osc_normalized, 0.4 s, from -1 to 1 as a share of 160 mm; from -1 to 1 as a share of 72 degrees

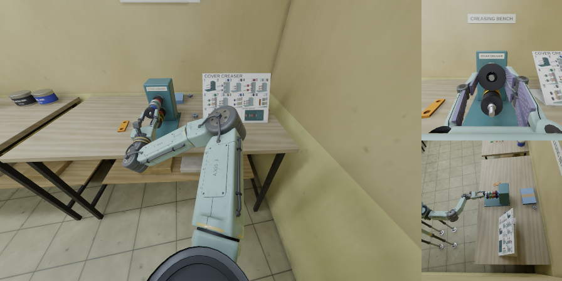R 872 147 166, 96 -15 24, -15 -99 0, 52. Base. Head -12 40. Camera 239 -17 505, 75 -15 -64, -20 -98 0

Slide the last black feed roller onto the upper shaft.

[0.034, -0.007, -0.008, -0.001, -0.003, 0.000, 0.30, -0.002, 0.000, 0.000, 0.000, 0.000]
